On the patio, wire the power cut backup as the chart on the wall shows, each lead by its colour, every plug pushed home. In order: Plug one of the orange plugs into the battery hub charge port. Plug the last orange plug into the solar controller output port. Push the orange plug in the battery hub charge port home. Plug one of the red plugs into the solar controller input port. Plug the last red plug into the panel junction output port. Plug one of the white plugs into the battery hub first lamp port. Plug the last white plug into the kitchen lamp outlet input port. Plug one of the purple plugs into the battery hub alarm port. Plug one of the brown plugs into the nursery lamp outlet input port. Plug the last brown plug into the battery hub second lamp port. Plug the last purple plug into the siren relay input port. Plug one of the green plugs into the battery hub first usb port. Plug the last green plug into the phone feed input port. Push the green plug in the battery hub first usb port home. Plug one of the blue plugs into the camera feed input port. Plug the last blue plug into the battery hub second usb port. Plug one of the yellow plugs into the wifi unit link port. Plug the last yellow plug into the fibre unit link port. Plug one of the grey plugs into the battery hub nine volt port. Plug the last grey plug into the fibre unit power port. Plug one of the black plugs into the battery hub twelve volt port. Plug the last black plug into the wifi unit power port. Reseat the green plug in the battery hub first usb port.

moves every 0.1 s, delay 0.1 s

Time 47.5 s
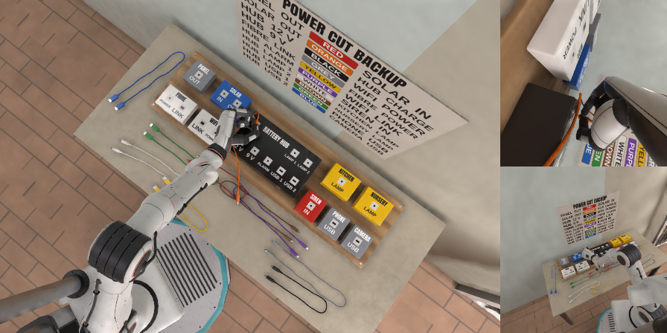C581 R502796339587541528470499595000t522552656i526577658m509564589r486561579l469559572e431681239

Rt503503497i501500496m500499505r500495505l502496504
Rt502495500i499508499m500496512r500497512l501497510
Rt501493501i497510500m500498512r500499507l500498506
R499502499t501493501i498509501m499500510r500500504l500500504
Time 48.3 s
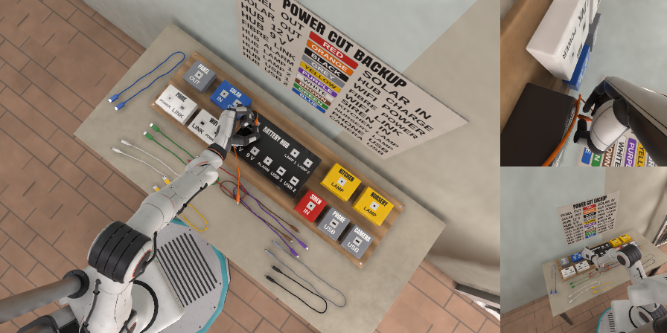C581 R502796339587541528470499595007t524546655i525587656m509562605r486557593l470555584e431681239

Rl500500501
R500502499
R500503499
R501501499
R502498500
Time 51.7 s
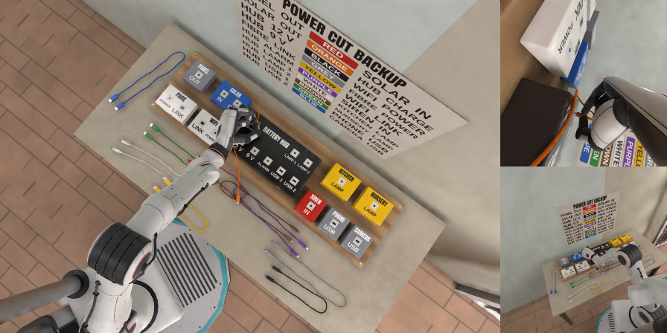C581 R504794339587540528470499595000t523554654i526578656m510564589r486560580l469560572e431680238

R500510498
R500511498
hold
R500511498
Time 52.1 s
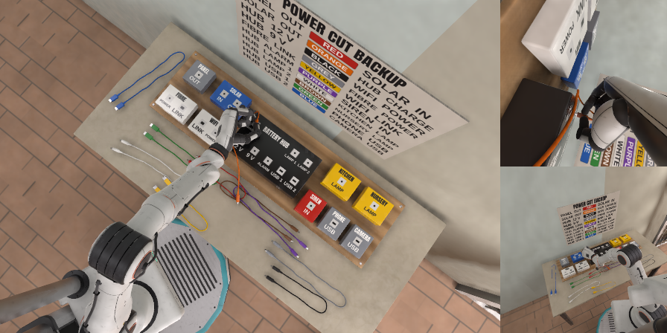C581 R503794339587540528470498595000t522554654i526578656m510564589r486560580l469560572e431681238

hold
R500511498
hold
R500512498
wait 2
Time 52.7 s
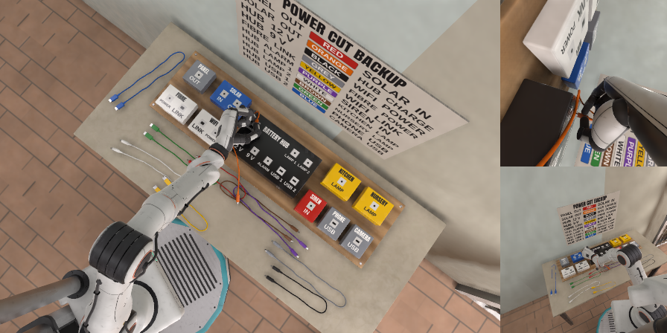C581 R503795339587540528470498595000t521554654i526578656m510564589r486560580l469560572e431681239

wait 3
R499510498
hold
hold
R500510497
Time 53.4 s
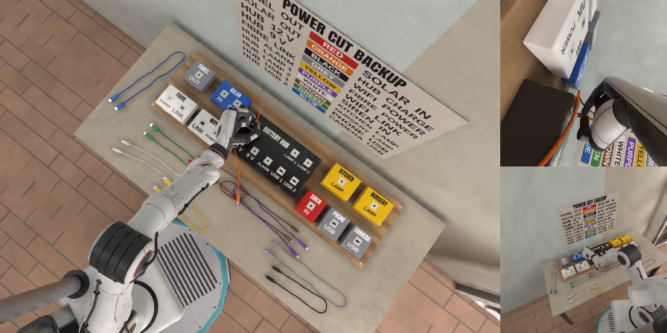C581 R503795339587540528470498595000t521554654i526578656m510564589r486560580l469560572e431681239

hold
hold
R499510497
hold
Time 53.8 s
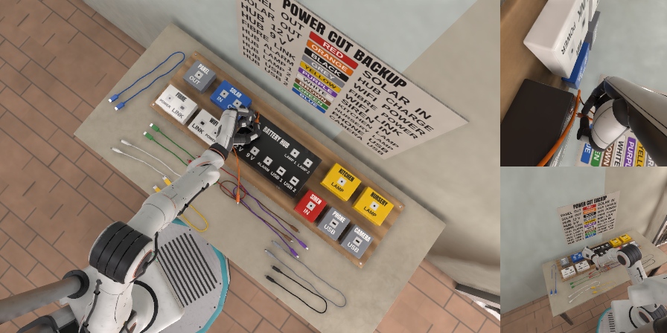C581 R503795339587540528470498595000t521554654i526578656m510564589r486560580l469560572e431681239

R499511497
hold
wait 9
R500511497
R500512497
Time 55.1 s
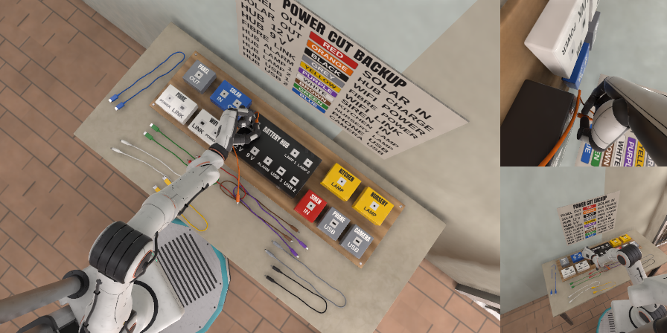C581 R503795339587540528470498595000t521554654i526578656m510564589r486560580l469560572e431681239

R499512496
R499513496
hold
hold
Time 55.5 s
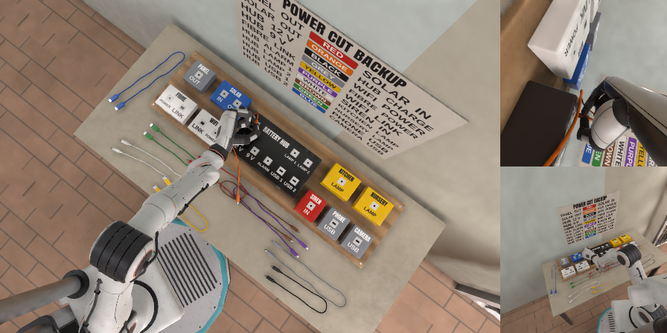C581 R503796339587540528470498595000t521554653i526579657m510564589r486560580l469560572e431681239

R500510497
R500512497
hold
R500513496
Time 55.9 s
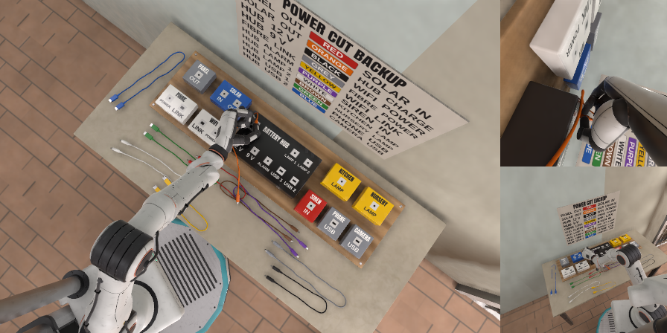C581 R503796339587540529470498595000t521554653i526579657m510564589r486560580l469560572e431682239

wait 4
R500513497
hold
hold
hold
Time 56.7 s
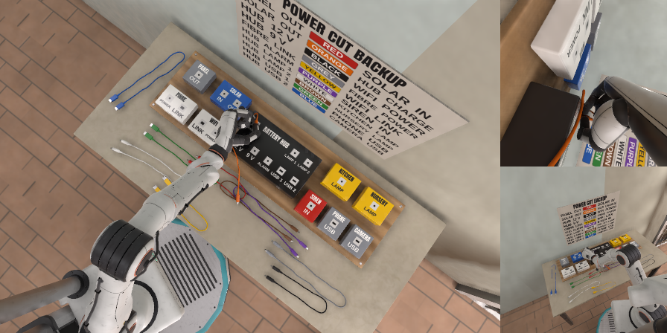C581 R503797339587540529470498595000t521554653i526579657m510564589r486560580l469560572e432682239

R500505498
R501509497
hold
R501509497
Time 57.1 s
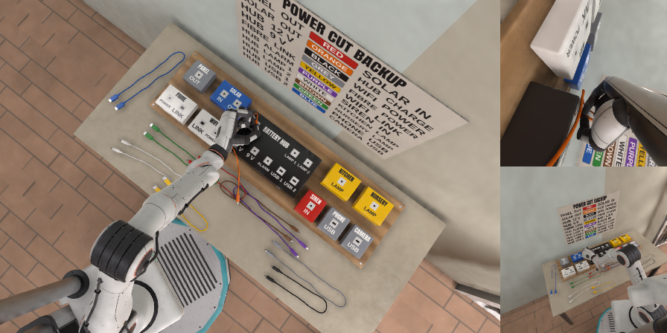C581 R503796339587540529470498595000t521554653i526579657m510564589r486560580l469560572e431682239

R501508497
R501506496
hold
hold
hold
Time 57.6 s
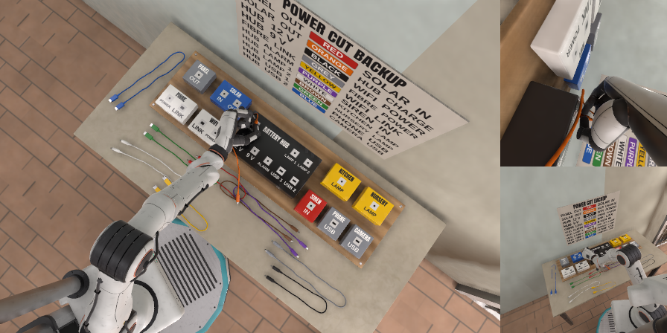C581 R503796339587540528470498595000t522554654i526579657m510564589r486560580l469560572e431681239

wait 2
R501505497
R501503497
R501501497
R501499497
R501498497
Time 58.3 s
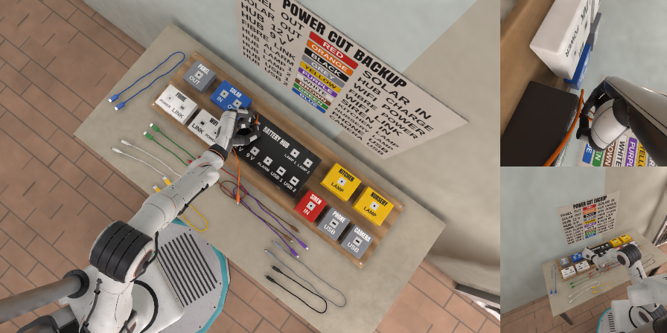C581 R503796338587541528470499595000t522554654i526579657m510564589r486560580l469560572e431681239

R501497498
hold
R500497498
R500497498
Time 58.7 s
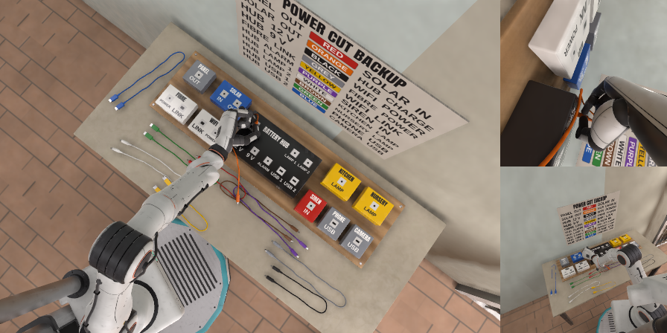C581 R503796338587541528470499595000t524554654i526579657m510564589r486560580l469560572e431681238

hold
hold
hold
R500500499
hold
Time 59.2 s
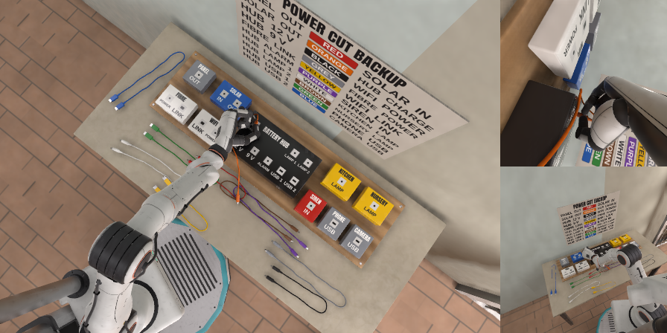C581 R503796338587541528470499595000t524554654i526579657m510564589r486560580l469560572e431681238

hold
hold
R500500499
hold
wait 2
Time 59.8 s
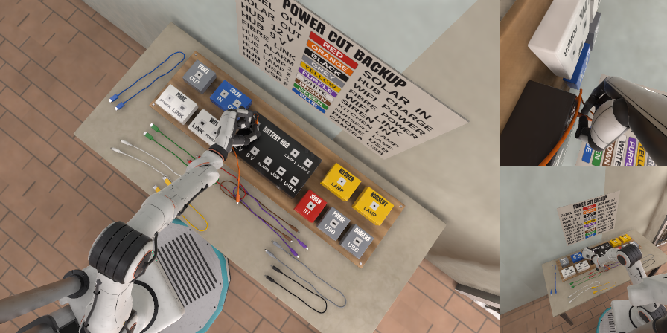C581 R503796338587541528470499595000t524554654i526579657m510564589r486560580l469560572e431681238

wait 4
Rt502516492i503483490r499501499
Rt502511494i502489493m500499503r500500502l501499502
Rt500499498i497499496m499498510r500498508l501498503
R499503497t499490500i493508498m499500511l501497510
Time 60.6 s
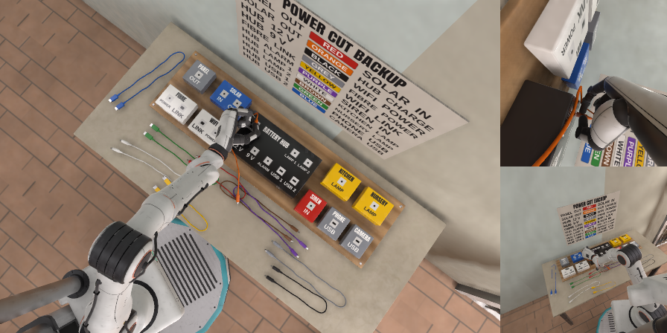C581 R503795339587541528470498595000t524555654i529579658m509563591r486560581l469559573e431681238

Rt501489501i498511500m500500509r500498510l501498506
Rt500490501i498510501m500500503l500499503
Rt500496501i499504501m500500503r500498504l500500502
Rm500500503r500500502
